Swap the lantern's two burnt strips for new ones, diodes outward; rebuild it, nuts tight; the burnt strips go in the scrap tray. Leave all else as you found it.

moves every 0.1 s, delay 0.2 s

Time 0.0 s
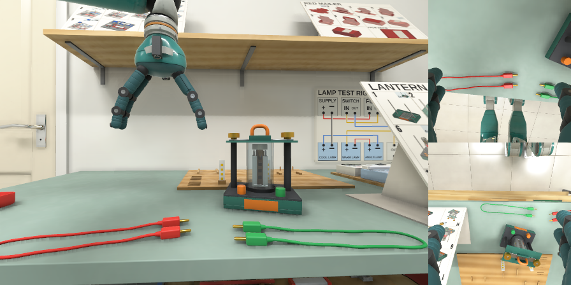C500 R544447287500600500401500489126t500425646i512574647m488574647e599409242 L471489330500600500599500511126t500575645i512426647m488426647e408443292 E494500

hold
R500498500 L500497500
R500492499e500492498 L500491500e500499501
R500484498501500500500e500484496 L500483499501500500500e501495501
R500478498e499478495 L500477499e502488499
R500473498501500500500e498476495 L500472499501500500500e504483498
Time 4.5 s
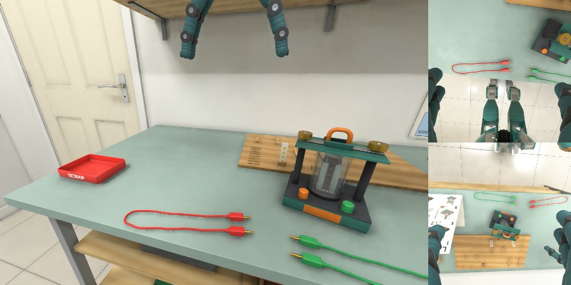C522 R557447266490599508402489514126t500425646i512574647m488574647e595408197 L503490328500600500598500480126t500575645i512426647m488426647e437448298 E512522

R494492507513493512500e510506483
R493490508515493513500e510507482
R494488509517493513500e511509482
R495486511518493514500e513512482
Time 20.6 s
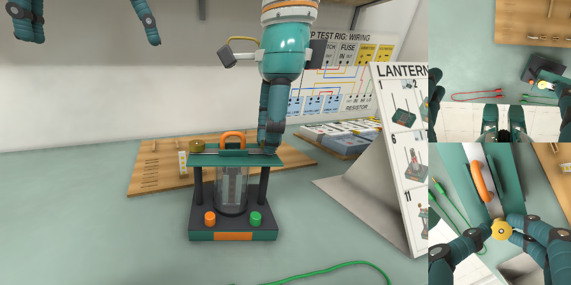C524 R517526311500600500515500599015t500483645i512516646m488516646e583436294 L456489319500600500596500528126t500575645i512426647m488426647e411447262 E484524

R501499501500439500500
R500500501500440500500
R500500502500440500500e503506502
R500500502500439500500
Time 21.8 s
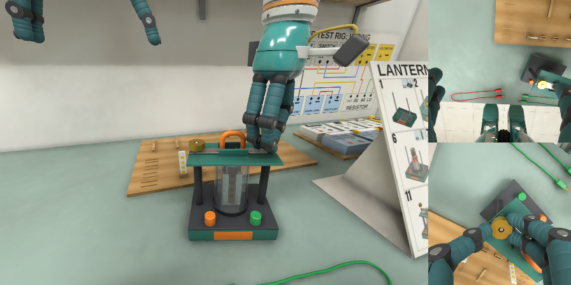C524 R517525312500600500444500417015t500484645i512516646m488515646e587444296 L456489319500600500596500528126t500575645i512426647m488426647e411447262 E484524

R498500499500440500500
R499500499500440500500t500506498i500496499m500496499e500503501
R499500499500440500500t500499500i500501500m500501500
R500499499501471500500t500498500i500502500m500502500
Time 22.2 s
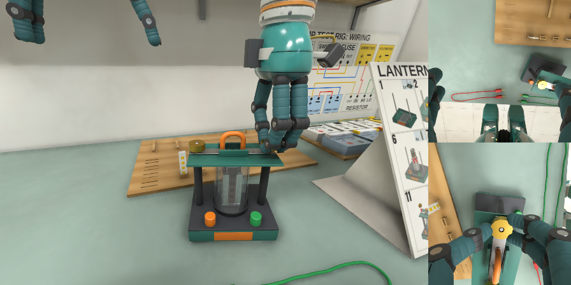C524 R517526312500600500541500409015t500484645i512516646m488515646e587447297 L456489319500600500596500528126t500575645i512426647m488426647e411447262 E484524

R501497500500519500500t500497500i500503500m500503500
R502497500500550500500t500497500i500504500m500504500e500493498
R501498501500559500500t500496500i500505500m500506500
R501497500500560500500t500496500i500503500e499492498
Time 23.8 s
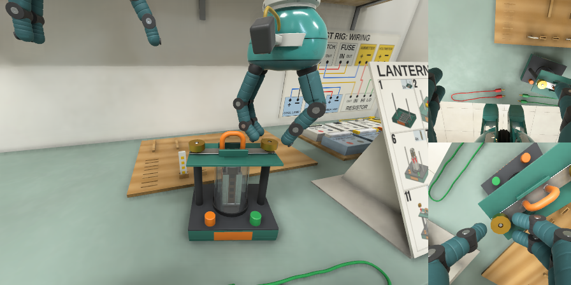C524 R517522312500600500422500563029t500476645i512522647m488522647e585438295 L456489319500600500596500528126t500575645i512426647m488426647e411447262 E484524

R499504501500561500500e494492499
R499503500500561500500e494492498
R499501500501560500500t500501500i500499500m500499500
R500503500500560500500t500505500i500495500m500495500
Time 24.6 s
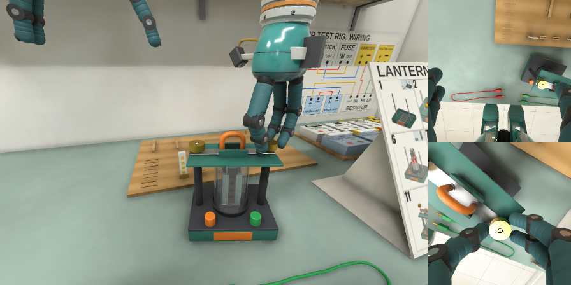C524 R517526312500600500577500564021t500480645i512519647m488518647e581432293 L456489319500600500596500528126t500575645i512426647m488426647e411447262 E484524

R500500500t500507497i500495498m500494498
Rt500508497
R500500500500484500500t500509496i500493498m500493498
R501500500500460500500t500509497
R501500500500445500500
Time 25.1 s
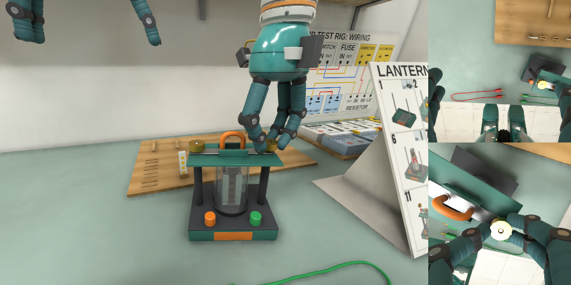C524 R517526311500600500581500558016t500482645i512516646m488516646e580432293 L456489319500600500596500528126t500575645i512426647m488426647e411447262 E484524

R501500500500441500500t500510497e506507502
R501499500500440500500t500511496i500493498m500493498
R502499500500440500500t500512495m500492497
R502499500500440500500i500492497e505505500
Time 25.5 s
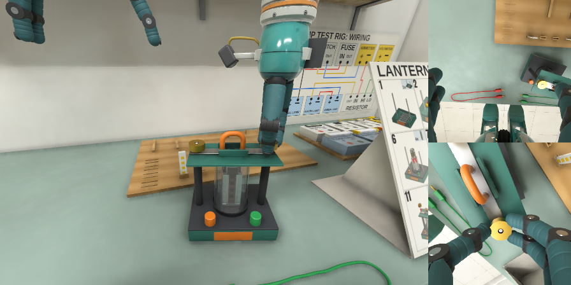C524 R517526311500600500526500597015t500483645i512515646m488516646e582435294 L456489319500600500596500528126t500575645i512426647m488426647e411447262 E484524

R501500500500440500500t500512495m500491497
R501500501500440500500 L500500500
R501500501500440500500e504507502
R501499501500440500500
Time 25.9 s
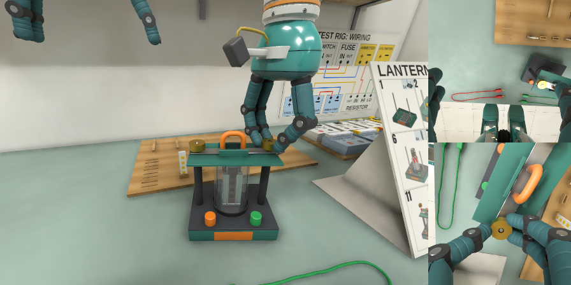C524 R518526311500600500440500580015t500483645i512515646m488516646e584438295 L456489319500600501596500528126t500575645i512426647m488426647e411447262 E484524

R500499501500439499500
R500500500500438499500e500506502
R500500500500439499500
R500500500500440500500e501505501
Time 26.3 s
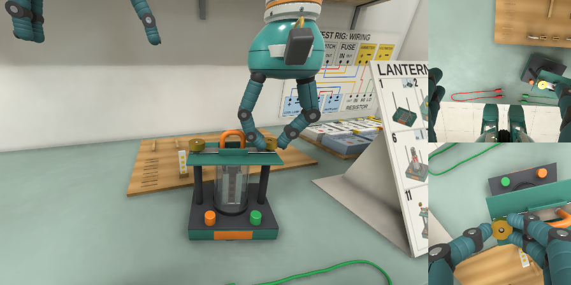C524 R518525312500600500400500504015t500484645i512516646m488515646e586441296 L456489319500600500596500528126t500575645i512426647m488426647e411447262 E484524

R499500499500439500500
R499500500500439499500
R500500500500440499500e500504501
R500499499500440500500
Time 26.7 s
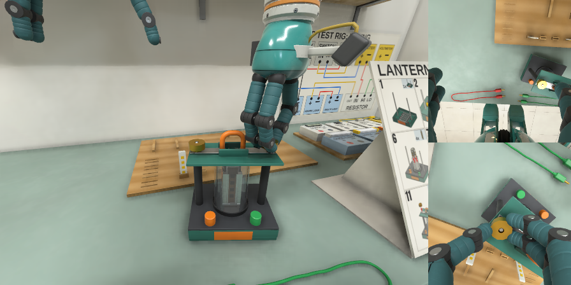C524 R517525312499600500435500424015t500483645i512515646m488515646e587443296 L455489319500600500596500528126t500575645i512426647m488426647e411447262 E484524

R500499499500440500500t500511496m500492497
R500500499500439500500t500506498i500496499m500496499e501504501
R500500499500439500500t500501500i500501500m500501500
R500498500500470500500t500499500i500502500m500502500
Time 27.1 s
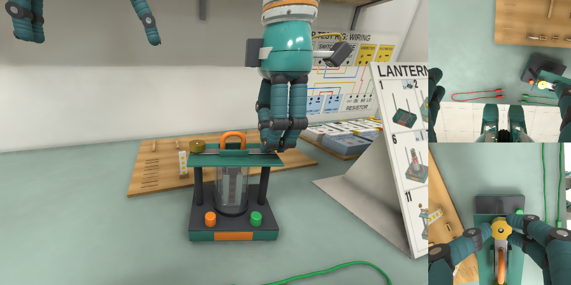C524 R517525312500600500518500402015t500483645i512515646m488515646e588447297 L455489319500600500596500528126t500575645i512426647m488426647e411447262 E484524

R500497500500519500500t500498500i500503500m500503500
R500496500500550500500t500497499i500504500m500504500e498492498
R500498500500559500500t500497499i500504500e497490498
R500497500500560500500t500498499
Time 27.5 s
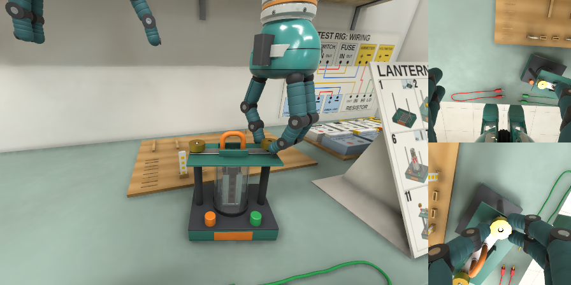C524 R517525312500600500552500414019t500481646i512517646m488517646e588447297 L455489319500600500596500528126t500575645i512426647m488426647e411447262 E484524

R500495500500560500500t500498500m500503500
R501494500500560500500i500501500e499491497
R501496500500561500500i500501500e497490497
R500498500500560500500e497491498
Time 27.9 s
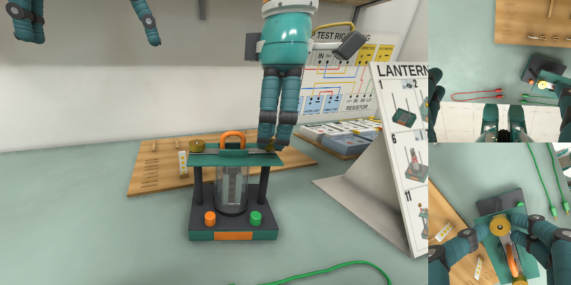C524 R517523312500600500467500406026t500478645i512521646m488520646e587444296 L455489319500600500596500528126t500575645i512426647m488426647e411447262 E484524

R500499499500560500500
R500500499500560500500
R500499500500560500500e497492498
R501500499500561500500
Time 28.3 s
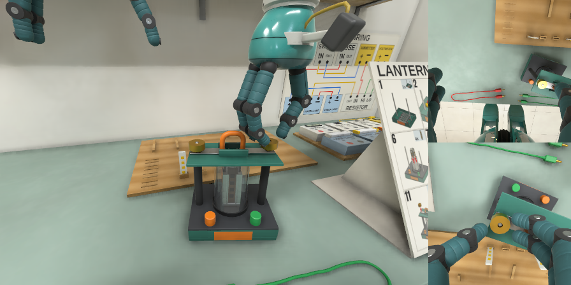C524 R517522312500600500405500468027t500477645i512522646m488522646e586440295 L455489320500600500596500528126t500575645i512426647m488426647e411447262 E484524

R500500499500561500500
R499502499500560500500e496493498
R499505500500560500500
R499505500500561500500e494493499
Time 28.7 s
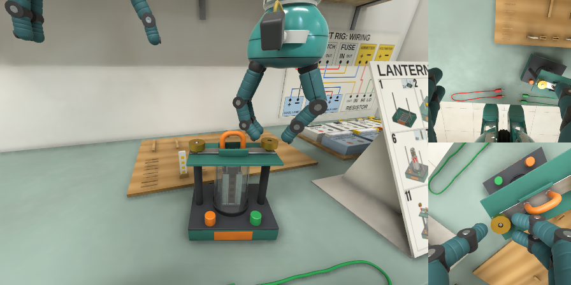C524 R517522311500600500416500554027t500477645i512522646m488522646e585437294 L455489319500600500596500528126t500575645i512426647m488426647e411447262 E484524

R500506499500561500500e495493499
R500503500500560500500e495491498
R499501500500560501500
R499502500500561500500t500503500i500496500m500496500
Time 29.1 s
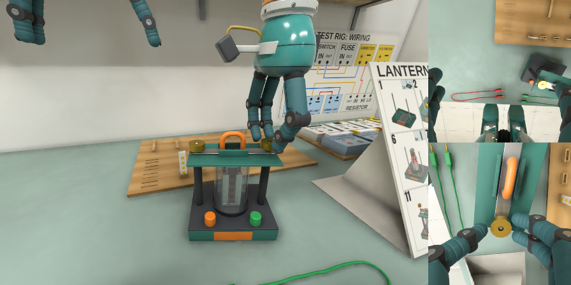C524 R517524311500600500490500599027t500477645i512522646m488522646e583435294 L455489320500600500596500528126t500575645i512426647m488426647e411447262 E484524

R500502500500560500500e492492498
R500502501500545500500t500504500m500496500
R500501500500521500500t500503500i500496500m500496500
Rt500503500i500496500m500496500
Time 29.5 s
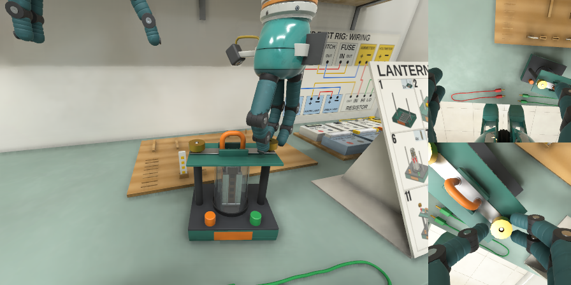C524 R517525311500600500571500570023t500479645i512520646m488520646e580431293 L456489319500600500596500528126t500575645i512426647m488426647e411447262 E484524

Rt500501500i500501500m500499500
Rt500502499i500498499m500498499
R500500500500484500500t500506498i500496498m500496498
R500500499500460500500t500508497i500494498m500494498
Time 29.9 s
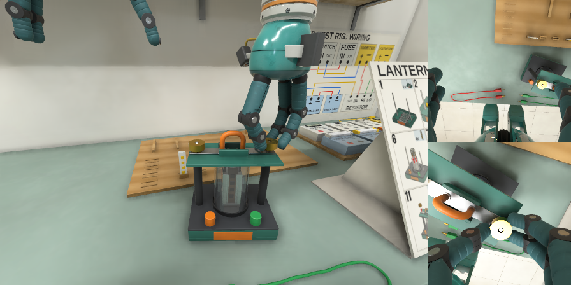C524 R517525311500600500583500556019t500481645i512518646m488517647e580430293 L455489319500600500596500528126t500575645i512426647m488426647e411447262 E484524

R501500499500445500500e505507502
R501499500500440500500i500494499
R501499500500440500500t500508497i500493498m500493498
R501500500500440500500t500509497i500492498e506507501
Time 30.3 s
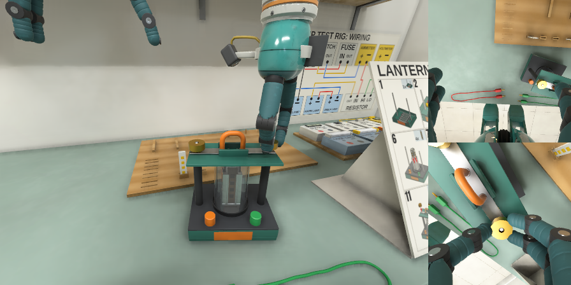C524 R517525311500600500536500593016t500483644i512517646m488516646e581433294 L456489319500600500596500528126t500575645i512426647m488426647e411447262 E484524

R501500500500440500500t500510496i500491497m500492497
R500499501500439500500
R500500501500439500500t500511496i500491497m500491497e504507502
R500499501500440500500
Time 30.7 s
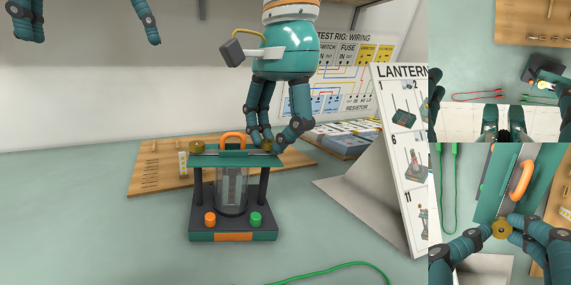C524 R518526311500600500450500587015t500484644i512516646m488516646e583436294 L455489319500600500596500528126t500575645i512426647m488426647e411447261 E484524

R500499501500440500500
R499499501500439500500e502506502
R499500501500439500500
R499500500500439499500e500505502
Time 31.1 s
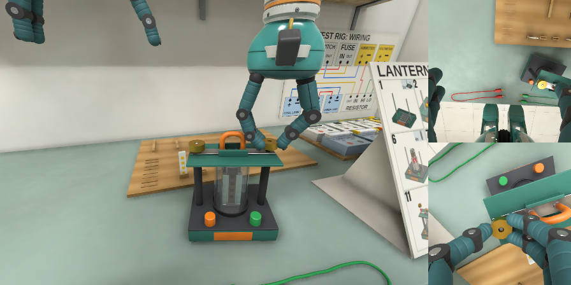C524 R518525312500600500401500515015t500483645i512516646m488515646e586440295 L456489319500600500596500528126t500575645i512426647m488426647e411447262 E484524

R499500500500439500500
R498500500500440500500t500509497i500493498m500495498
R499500500500440500500t500511496i500492498m500493498e500505502
R499500500500440500500i500492497
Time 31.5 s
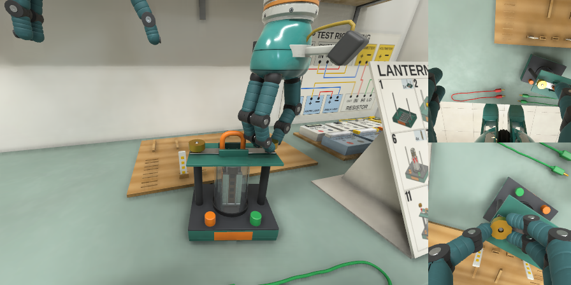C524 R517525312500600500427500431015t500483645i512516646m488515646e586442296 L455489319500600500596500528126t500575645i512426647m488426647e411447262 E484524

R498500499500439500500
R499500499500439500500e500504501
R499500499500439500500t500505498i500496499m500497499
R499500499500440500500t500499500i500501500m500501500
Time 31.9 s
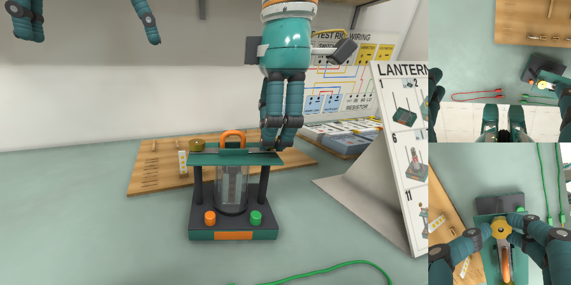C524 R517525312500600500508500400015t500483645i512515646m488514646e587445297 L456489319500600500596500528126t500575645i512426647m488426647e411447262 E484524

R499499499500471500500t500498500i500502500m500502500
R500497500500518500500t500497500i500503500m500503500e499493498
R500496501501550500500t500497500i500504500m500504500
R501498501500560500500t500497500m500504500
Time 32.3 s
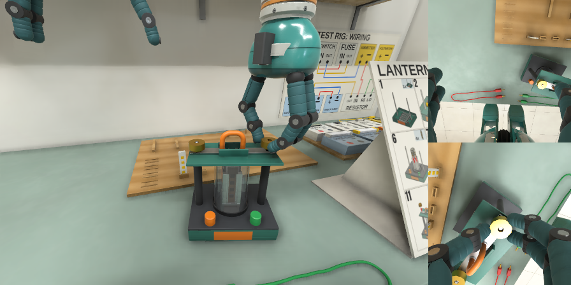C524 R517525312500600500560500420019t500481645i512518646m488516646e588447297 L455489319500600500596500528126t500575645i512426647m488426647e411447262 E484524

R501499500500560500500i500502500e499494499
R501496500500560500500i500502500m500503500
R501494500500560500500t500499500
R501495500500561500500m500502500e498492497
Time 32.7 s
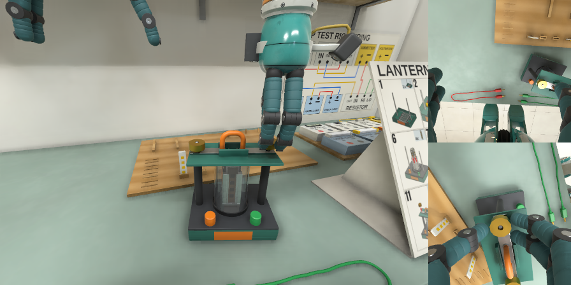C524 R517523312500600500478500403026t500478645i512521646m488520646e587444296 L456489320500600500596500528126t500575645i512426647m488426647e411447262 E484524

R501497500500560500500e497490497
R500498500500560500500t500499500
R500501499499561500500e497493498
R500500499500561500500
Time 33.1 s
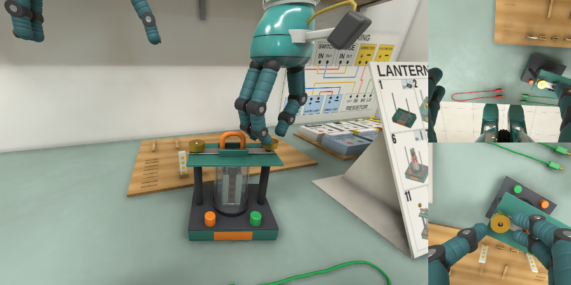C524 R517522312500600501410500457028t500477645i512522647m488522646e586440295 L455489319500600500596500528126t500575645i512426647m488426647e411447262 E484524

R500500499500560500500
R500501499500560500500e496493499
R499502500500560500500
R499504499500560500500e496491498
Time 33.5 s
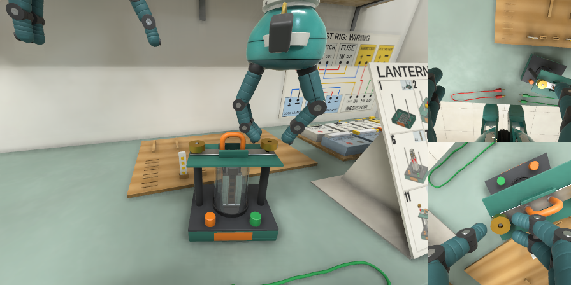C524 R517522312500600500410500544029t500476645i512522647m488522646e585438294 L455489320500600500596500528126t500575645i512426647m488426647e411447262 E484524

R500505499500560500500e495492498
R500504500500561500500e494492498
R500504500500560500500e494493499
R499502500501560500500i500499500e494492498
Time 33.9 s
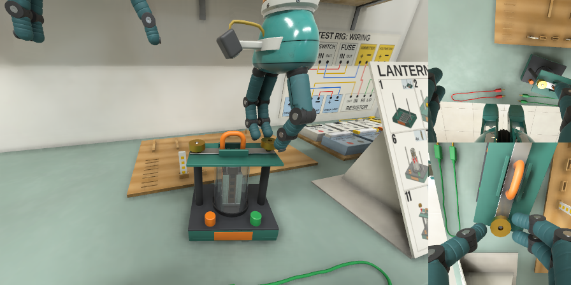C524 R517524311500600500478500598029t500476645i512522647m488522646e583434294 L455489319500600500596500528126t500575645i512426647m488426647e411447262 E484524

R499503500500561500500t500504500i500495500m500495500
R499501501500560500500e493491497
R501503500500545500500t500504500i500495500
R500501500501520500500t500504500i500496500m500495500
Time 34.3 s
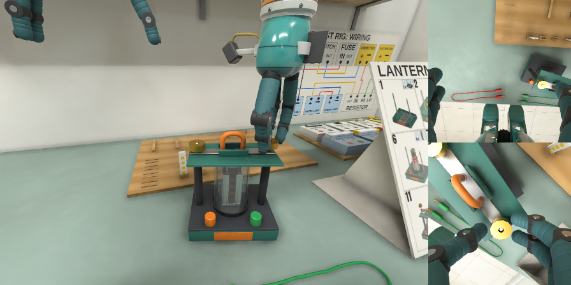C524 R517525311500600500563500577025t500478645i512520647m488520646e580431293 L456489319500600501596500528126t500575645i512426647m488426647e411447262 E484524

R500500500500505500500t500504500i500497500
Rt500501499i500498499m500499499
Rt500504498i500496498m500497498
R500500499500484500500t500508497i500494498m500494498
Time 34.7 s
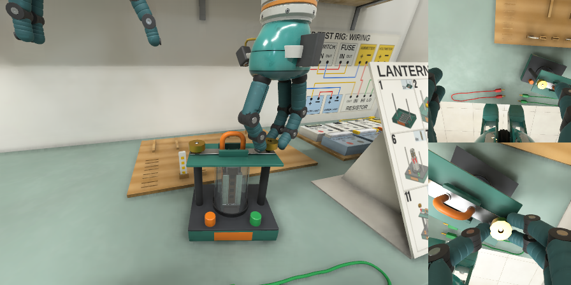C524 R517525311500600500583500556018t500482645i512517647m488517647e579429292 L456489319500600500596500528126t500575645i512426647m488426647e411447262 E484524

R500500499500460500500i500494498
R500500499500445500500i500493498e506509503
R500500499500440500500t500508497i500492497m500493497
R501500500500439500500t500509496i500491497m500492497e506507502
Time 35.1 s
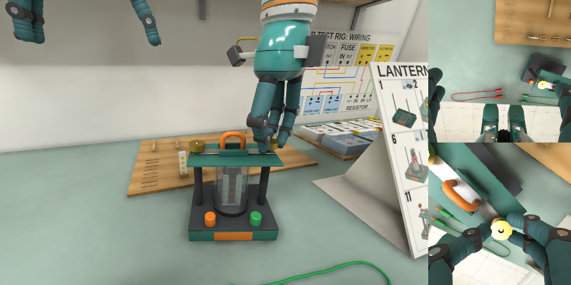C524 R517525311500600500556500583016t500483645i512516646m488516646e580431293 L455489319500600500596500528126t500575645i512426647m488426647e411447262 E484524

R501500500500440500500t500510496i500490497m500491497
R500499500500440500500
R500499500500440500500t500511496e504507501
R500500500500439500500
